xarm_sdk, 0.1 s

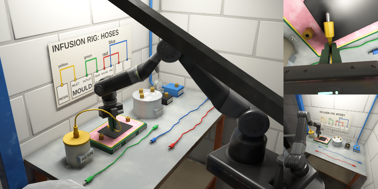R 562 359 85, -15 2 -99, -10 -100 0, 5. Base. Camera -464 939 782, 74 -54 -40, -60 -80 -1
arm.set_servo_cartesian([561.6, 359.0, 84.7, -179.9, 8.7, -5.5])
arm.set_gripper_position(37)
base.move(0.0, 0.0, 0.0)

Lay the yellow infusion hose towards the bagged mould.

arm.set_servo_cartesian([563.4, 344.0, 83.7, -179.9, 8.8, -12.5])
arm.set_gripper_position(1)
